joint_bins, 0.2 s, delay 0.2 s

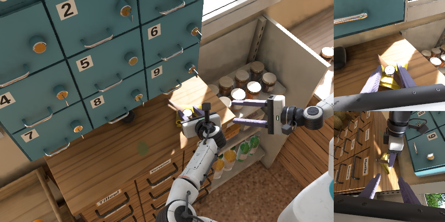R joints 114 40 -102 133 -144 54 25, 497 9 83, 76 53 -37, 54 -22 81, 60. L joints -56 138 60 112 57 -48 75, 617 135 38, 79 -20 -58, -24 -97 0, 50. Torso joints 353. Camera 75 568 1074, 47 -29 -83, -55 -84 -1

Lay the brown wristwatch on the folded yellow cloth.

128 128 128 128 128 128 128 119 135 123 129 132 135 129 120 125 128
